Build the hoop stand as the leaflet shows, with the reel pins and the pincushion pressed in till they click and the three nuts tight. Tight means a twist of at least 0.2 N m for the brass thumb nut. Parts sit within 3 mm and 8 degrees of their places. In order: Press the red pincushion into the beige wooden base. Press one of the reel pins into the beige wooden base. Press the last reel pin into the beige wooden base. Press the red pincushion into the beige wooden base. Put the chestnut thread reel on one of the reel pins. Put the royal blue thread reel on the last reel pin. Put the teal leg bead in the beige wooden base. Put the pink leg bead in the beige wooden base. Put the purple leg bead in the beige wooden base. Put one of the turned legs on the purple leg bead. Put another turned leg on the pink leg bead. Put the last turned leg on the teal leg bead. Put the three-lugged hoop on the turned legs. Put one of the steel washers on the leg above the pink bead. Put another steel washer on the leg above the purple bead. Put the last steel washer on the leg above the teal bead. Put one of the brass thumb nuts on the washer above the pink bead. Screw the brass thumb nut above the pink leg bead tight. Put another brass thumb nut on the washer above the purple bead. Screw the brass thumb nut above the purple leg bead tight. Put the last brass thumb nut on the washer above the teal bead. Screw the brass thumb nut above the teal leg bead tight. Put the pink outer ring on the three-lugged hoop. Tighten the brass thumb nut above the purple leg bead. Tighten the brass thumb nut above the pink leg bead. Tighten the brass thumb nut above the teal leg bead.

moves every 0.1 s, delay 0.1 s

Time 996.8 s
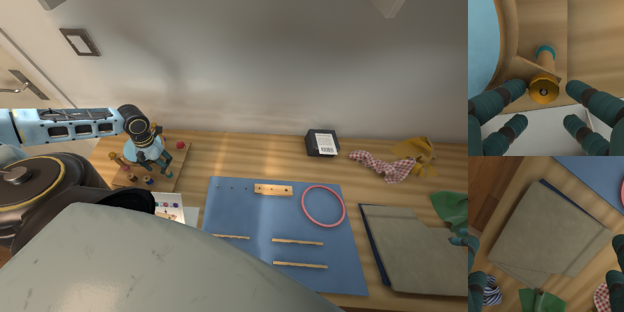C557 R635604250500600500449500586112t519434631i519566631m481566631r481434631e614543176 L430640331498600491597500474033t518525631i519475631m481475631r481525631e385547288 E529557

L499501500
hold
Lt500496500i500504500m500505500r500495500
hold
Lt500496500m500505500r500495500
Lt500496500i500504501m500505500r500495500
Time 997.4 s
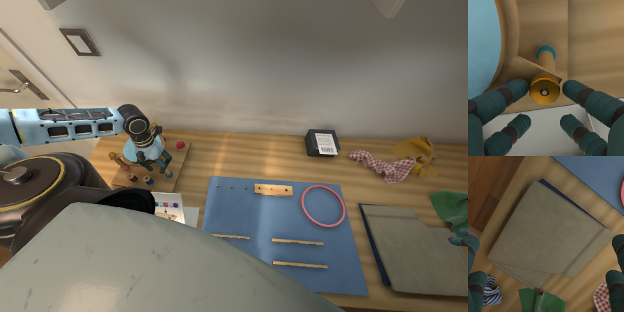C557 R635604250500600500449500586112t519434631i519566631m481566631r481434631e614543176 L430640331498600491596500474027t518521631i519478630m481479631r481521631e385547288 E529557

Lt500496500m500505500r500495500
Lt500496500i500504500m500505500r500495500
L499502499t500496500i500505500m500505500r500495500
Lt500495500m500505500r500495500
